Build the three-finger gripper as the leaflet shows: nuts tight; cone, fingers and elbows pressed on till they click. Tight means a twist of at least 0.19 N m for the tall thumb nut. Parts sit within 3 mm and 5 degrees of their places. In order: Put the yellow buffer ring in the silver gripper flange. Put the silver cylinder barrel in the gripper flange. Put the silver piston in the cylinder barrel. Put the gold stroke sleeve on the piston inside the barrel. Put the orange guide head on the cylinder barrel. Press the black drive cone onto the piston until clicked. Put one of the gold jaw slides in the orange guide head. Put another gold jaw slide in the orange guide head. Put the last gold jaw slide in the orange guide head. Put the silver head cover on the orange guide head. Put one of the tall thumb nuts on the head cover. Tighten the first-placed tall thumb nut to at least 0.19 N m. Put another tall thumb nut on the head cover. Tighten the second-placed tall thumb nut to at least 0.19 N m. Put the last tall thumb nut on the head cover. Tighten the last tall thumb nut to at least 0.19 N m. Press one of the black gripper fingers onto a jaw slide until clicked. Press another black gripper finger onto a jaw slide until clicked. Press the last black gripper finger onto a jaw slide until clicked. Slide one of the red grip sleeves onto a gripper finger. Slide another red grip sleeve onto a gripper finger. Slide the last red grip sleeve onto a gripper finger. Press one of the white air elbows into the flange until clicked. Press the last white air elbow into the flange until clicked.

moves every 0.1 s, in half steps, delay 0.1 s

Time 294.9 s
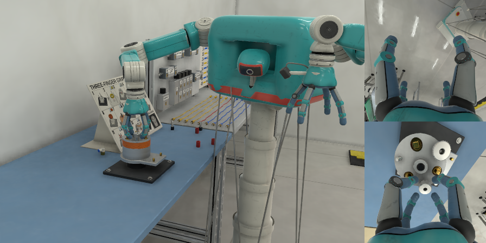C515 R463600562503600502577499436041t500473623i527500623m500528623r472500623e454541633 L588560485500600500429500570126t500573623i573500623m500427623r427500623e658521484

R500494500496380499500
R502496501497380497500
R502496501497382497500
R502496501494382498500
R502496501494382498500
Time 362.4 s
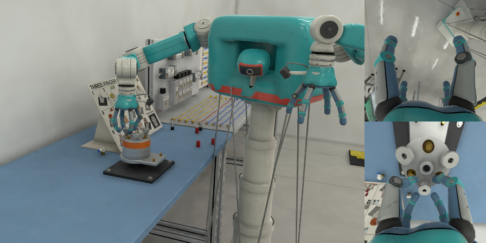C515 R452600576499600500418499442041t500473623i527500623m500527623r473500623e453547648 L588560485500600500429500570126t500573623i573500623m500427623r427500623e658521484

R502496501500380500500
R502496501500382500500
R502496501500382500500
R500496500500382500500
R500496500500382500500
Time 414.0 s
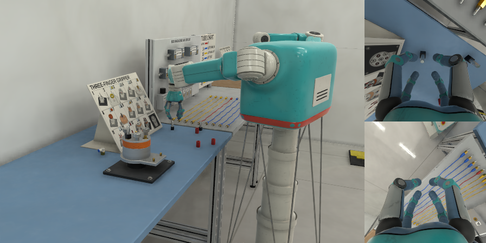C515 R600579745500600501409500541027t500480623i520500623m500520623r480500623e671528759 L491619698500600500559500581045t500529623i529500623m500471623r471500623e504557628

hold
hold
hold
L498506499
L495516496
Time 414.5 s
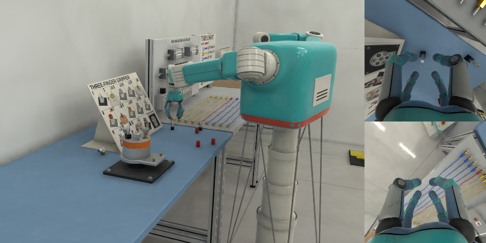C515 R600579745500600501409500541027t500480623i520500623m500520623r480500623e671528759 L491619698500600500559500580045t500529623i529500623m500471623r471500623e504558628

L495526496
L494530498
L497526497
L500516500
L501506498
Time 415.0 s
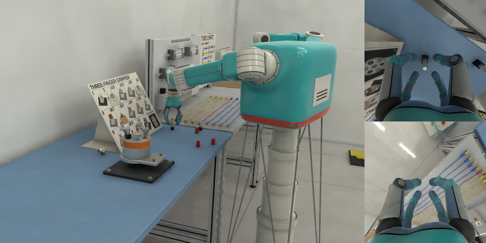C515 R600579745500600501409500541027t500480623i520500623m500520623r480500623e671528759 L489626698500600500559501581045t500529623i529500623m500471623r471500623e506561629

hold
hold
hold
Lt500496500i496500500m500504500r504500500
Lt500495500i495500500m500505500r505500500
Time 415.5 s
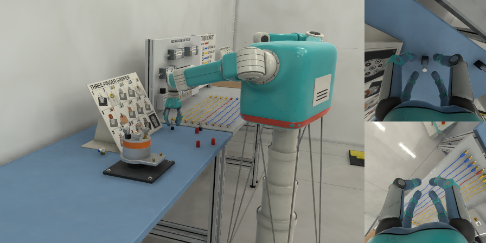C515 R600579745500600501409500541027t500480623i520500623m500520623r480500623e671528759 L489627698499600500559501580044t500529623i529500623m500471623r471500623e506561629

Li495500500m500505500r505500500
Lt500495500i495500500m500505500r505500500
Lt500495500i495500500m500505500r505500500
Lt500495500i495500500m500505500r505500500
Lt500495500i495500500m500505500r506500500
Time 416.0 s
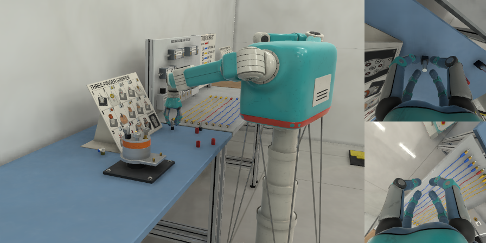C515 R601579745500600501409500541027t500480623i520500623m500520623r480500623e671528759 L489627698499600500559501580029t500521623i522500623m500479623r479500623e506561629

Lt500495500i495500500m500505500r506500500
Lt500495500i495500500m500505500r506500500
Lt500495500i495500500m500505500r506500500
Lt500495500i494500500m500506500r506500500
Lt500495500i494500500m500506500r506500500
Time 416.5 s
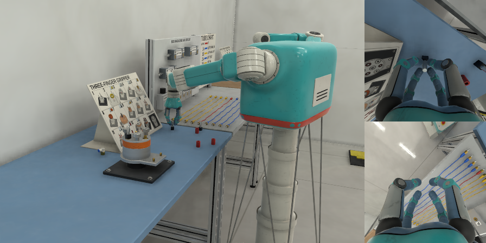C515 R601579745500600501409500541027t500480623i520500623m500520623r480500623e671528759 L489627698499600500559501580015t500513623i515500623m500485623r487500624e506561629

Lt500495500i494500499m500506499r506500499
Lt500495500i494500499m500506499r507500499
Lt500497498i494500497m500505497r506500497
L501490498t500491494i485500491m500514491r515500491
L501484498t500485490i477500484m500522485r522500484
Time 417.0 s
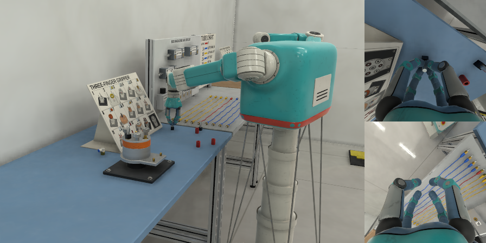C515 R601579745500600501409500541027t500480623i520500623m500520623r480500623e671528759 L489627698499600500559501580006t500510624i511500624m500490624r491500624e506561629

L500474500t500484489i475500483m500524484r524500482
L500470500t500485490m500523485r523500483
L501468498
L501470498i476500484
L501480498
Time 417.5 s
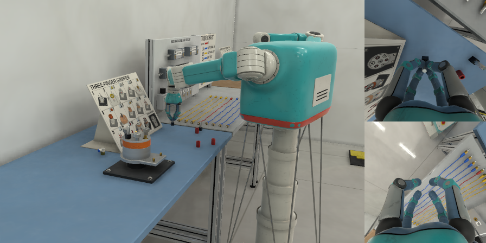C515 R601579745500600501409500541027t500480623i520500623m500520623r480500623e671528759 L489621698499600500559500580004t500508622i510500623m500491623r493500623e504558628

hold
hold
hold
L498488487
L494478474
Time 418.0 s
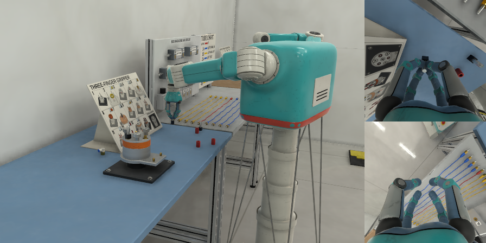C515 R601579745500600501409500541027t500480623i520500623m500520623r480500623e671528759 L489619698500600500559501580004t500508622i510500623m500491623r493500623e503557628

L485462450
L480450425500498500500
L473444403e437490398
R501496498 L470444387499498502500
L469446380499496502500
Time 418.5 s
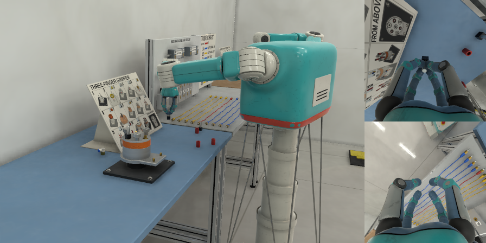C515 R600579745500600500409500541027t500480623i520500623m500520623r480500623e671528759 L484607676499600500558501581004t500508622i510500623m500491623r493500623e488554604

L469450380
L467456379500498500500
L467460376500498500500
L468464375498496499500
L468466375
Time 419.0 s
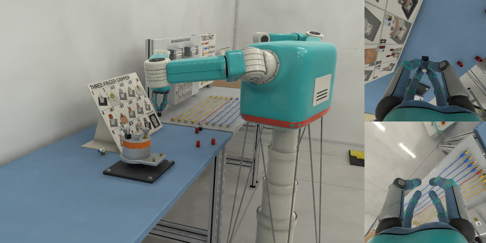C515 R600579745500600500409500541027t500480623i520500623m500520623r480500623e671528759 L476597647498600500556501583004t500508622i510500623m500491623r493500623e481549578

L467470376500498500500
L467474376500496500500
L467478373i475500483m501522485r522500485
L467480373498498499500m501522485
L467484373498498499500m501522485
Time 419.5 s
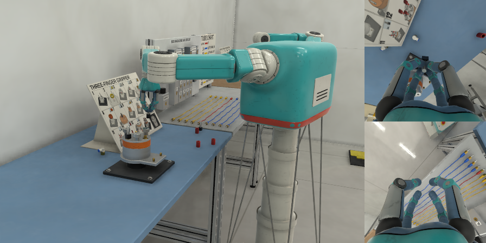C515 R601579745500600500409500541027t500480623i520500623m500520623r480500623e671528759 L467590613498600500554501584004t500508622i510500623m500491623r493500623e486540546

L468488378501496498500m501522485
L472498389m501522485
L476506403500498500500m502522485
L482514432m502522485
L489514461i475500482m502522485
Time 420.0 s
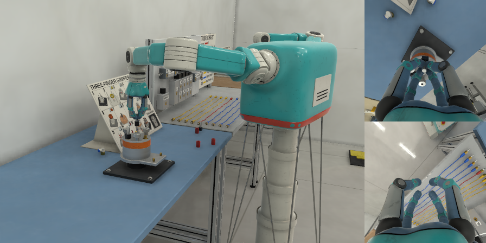C515 R601579745500600501409500541027t500480623i520500623m500520623r480500623e671528759 L460590583498600501552500585004t500508622i510500623m500491623r493500623e500528525

L496508483m502522485
Lm502522485
Lm502522485
Lt501486491m502522485
L503498500500498500500t501486491m502522485
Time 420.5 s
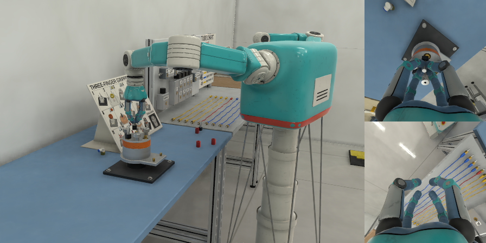C515 R601579745500600501409500541027t500480623i520500623m500520623r480500623e671528759 L459592580498600500552501585004t500508622i510500623m500491623r493500623e502527523

L507500498499498502500t501486491m502522485r521500485
L513504498t501486491m502522485
L510506498t501486491m502522485
L504508498t501486491m502522485
L500508500t501486491m502522485
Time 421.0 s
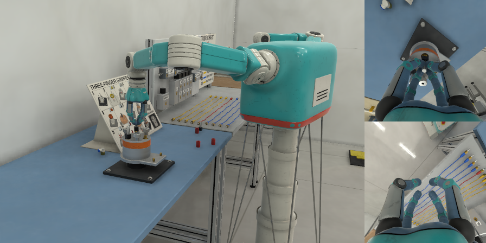C515 R601579745500600501409500541027t500480623i520500623m500520623r480500623e671528759 L461594580498600500552502586004t500508622i510500623m500491623r493500623e503527523

L500506500t501488492m502520486r519500487
Lt501488492m502521486
Lt501488492m503521486
Lt501487492m503522485
Lt501487492m503522485
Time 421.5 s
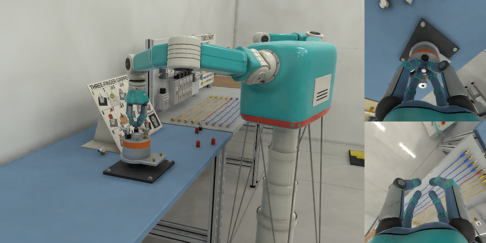C515 R601579745500600501409500541027t500480623i520500623m500520623r480500623e671528759 L461595580498600500552502586003t500507622i510500623m500491623r493500622e502527523

Lt501487492m503523485
L502500501t501487491m503523484
L502504501t501487491m503523484
L503508500t501487491m503523484
L501508498t501487492m503523484
Lt501487492m503523484
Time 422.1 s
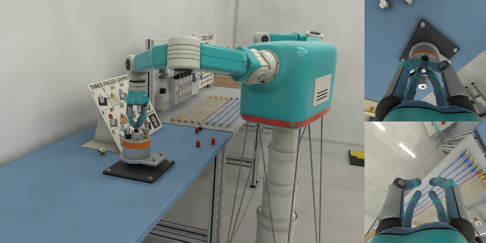C515 R601579745500600501409500541027t500480623i520500623m500520623r480500623e671528759 L461596580497600500552502586003t500507622i510500623m500491623r493500622e502528523

L500506500500500500500t501487492m504523485
Lt501487492i474499482m504523485
Lt501487492i474499482m504523485r520499487
Lt501490494i480499487m502518489r515499490
Lt500497498i493500496m501507497r506500497
Lt500501500i501500500m500499500r499500500
Lt500502500i502500500m500498500r498500500
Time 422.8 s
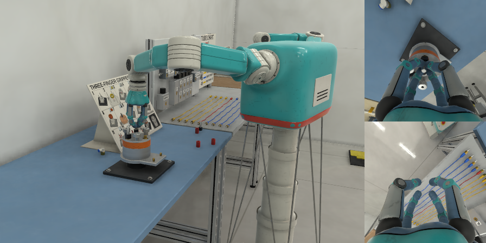C515 R601579745500600501409500541027t500480623i520500623m500520623r480500623e671528759 L461596580497600500552502586005t500508622i511500623m500490623r493500623e502528523

Lt500503500i503500500m500497500r497500500
Lt500504500i504500500m500497500r496500500
L501498498t500509501i507500500m500492500r489500500
Lm500493500
Lm500495500r493500500
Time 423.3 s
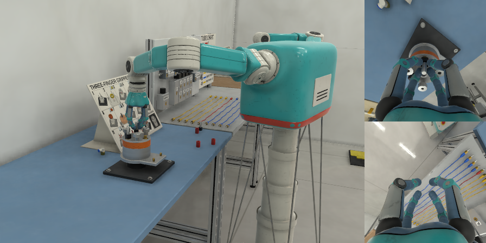C515 R601579745500600501409500541027t500480623i520500623m500520623r480500623e671528759 L461598580497600500552502586021t500517623i518500623m500482623r483500623e502528523

hold
L501494498t500501500
L501484498t500501500r498500501
L501472498r499500501
L500462500
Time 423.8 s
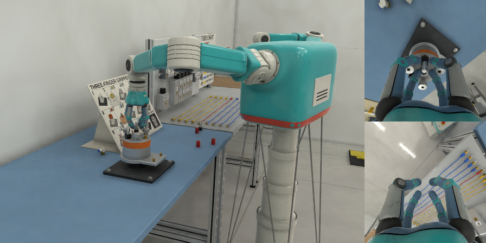C515 R601579745500600501409500541027t500480623i520500623m500520623r480500623e671528759 L461596580497600500552502586026t500519623i520500623m500480623r480500623e502528523

L500456500
L500462500
L501474498
hold
L500494500
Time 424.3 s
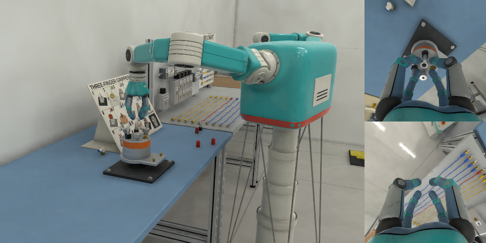C515 R601579745500600501409500541027t500480623i520500623m500520623r480500623e671528759 L461588580497600500552502586026t500520623i520500623m500480623r480500623e504525522

hold
hold
L508494512t500504500i504500500m500496500r496500500
L516490527500498500500t500509500i509500500m500491500r491500500
L529486552500494500500i509500500
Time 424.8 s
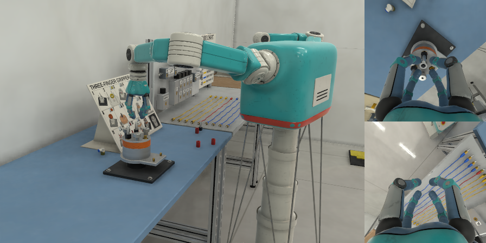C515 R601579745500600501409500541027t500480623i520500623m500520623r480500623e671528759 L462587583497600500551502586033t500524623i523500623m500477623r477500623e502526523

L544484575500492500500m500494500
L555488595500490500500t500502500
L560494608500488500500
L562502612500488500500e445544582
L564506613500488500500
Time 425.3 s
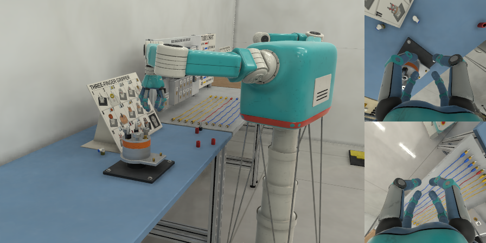C515 R601579745500600501409500541027t500480623i520500623m500520623r480500623e671528759 L476586609498600500543501590044t500529623i529500623m500471623r471500624e490536538

L565510612502488501500
L565516612502488501500
L563520610500488500500
L564522613501488498500
L563524610501490498500
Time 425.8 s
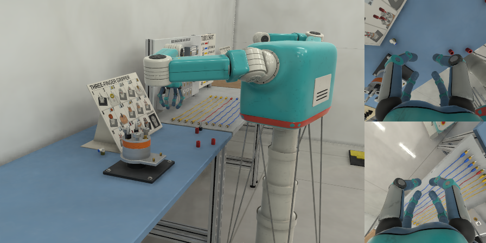C515 R601579745500600501409500541027t500480623i520500623m500520623r480500623e671528759 L493592639498600499532501595044t500529623i529500623m500471623r471500624e481547570

L565526609503490500500
L563530607502488501500
L563534607500488500500
L562538609501490498500
L562540606503490500500
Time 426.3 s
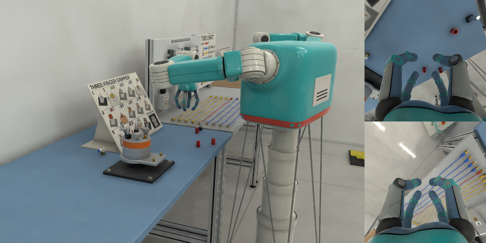C515 R601579745500600501409500541027t500480623i520500623m500520623r480500623e671528759 L507600666499600499524501597044t500529623i529500623m500471623r471500624e485553596

L561544603503490500500
L560548602503490500500
L553548591500490500500
L544546575500492500500
L531534553503494500500
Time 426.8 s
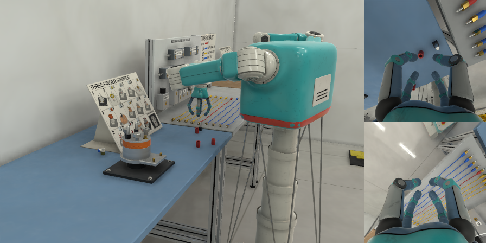C515 R601579745500600501409500541027t500480623i520500623m500520623r480500623e671528759 L522614693499600499514501599044t500529623i529500623m500471623r471500624e500559623

L518520531
L508508512
L503500503
L501496498500500500500
hold
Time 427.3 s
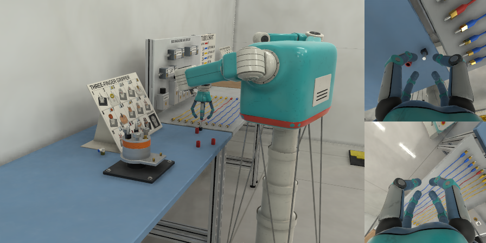C515 R601579745500600501409500541027t500480623i520500623m500520623r480500623e671528759 L525618699499600500512500599044t500529623i529500623m500471623r471500624e507561630

L500498500
L499506502
L497518500
L496528502
L496532502
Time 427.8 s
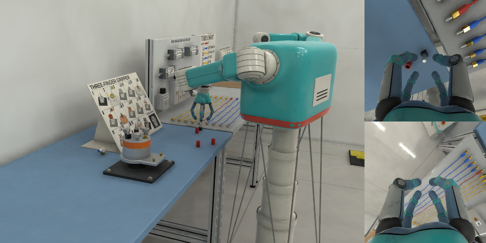C515 R601579745500600501409500541027t500480623i520500623m500520623r480500623e671528759 L525621699499600500512500599044t500529623i529500623m500471623r471500624e508562630

L497526500
L500516500
hold
hold
hold
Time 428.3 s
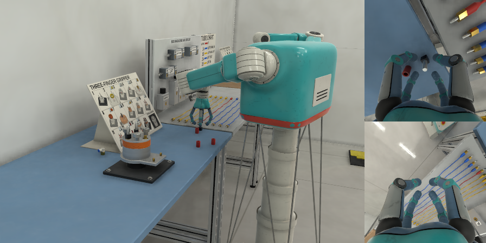C515 R601579745500600501409500541027t500480623i520500623m500520623r480500623e671528759 L524627700499600500512500599044t500529623i529500623m500471623r471500624e509565630

Lt500495500i495500500m500505500r506500500
L500498500
Lt500495500i495500500m500505500r506500500
Lt500495500i495500500m500505500r506500500
Lt500496500i495500500m500505500r506500500
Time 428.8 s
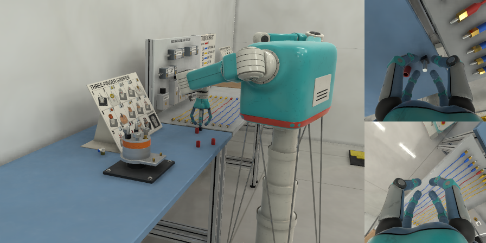C515 R601579745500600501409500541027t500480623i520500623m500520623r480500623e671528759 L524627700499600500512500599033t500523623i524500623m500477623r478500624e509565630

Lt500495500i495500500m500505500r506500499
Lt500495500i495500500m500505500r506500499
Lt500495500i495500500m500506500r506500500
Lt500495500i495500500m500506500r505500500
Lt500495500i494500500m500506500r505500500
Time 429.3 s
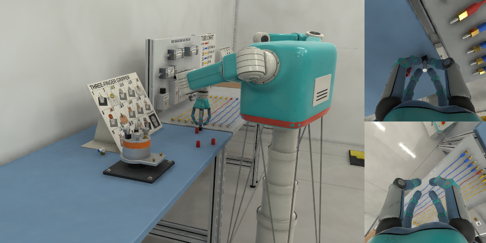C515 R601579745500600501409500541027t500480623i520500623m500520623r480500623e671528759 L524627700499600500512500599019t500516623i517500623m500483624r485500623e509565630

L501496498t500495500i494500500m500506500r506500500
Lt500495500i494500500m500506500r505500500
Lt500495500i494500499m500506499r506500499
Lt500500499i498500499m500507499r506500499
L501492498t500496497i493500496m500507496r507500496
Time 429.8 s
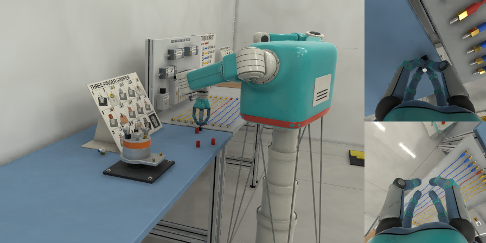C515 R601579745500600501409500541027t500480623i520500623m500520623r480500623e671528759 L524627700499600500512500599007t500510624i512500624m500490624r491500624e509565630

L501488498t500489494i484500490m500516490r515500490
L500480500t500484490i476500484m500523483r522500484
L500472500t500484490i475500483m500524483r523500483
L501468498m500523484r522500485
L501468498
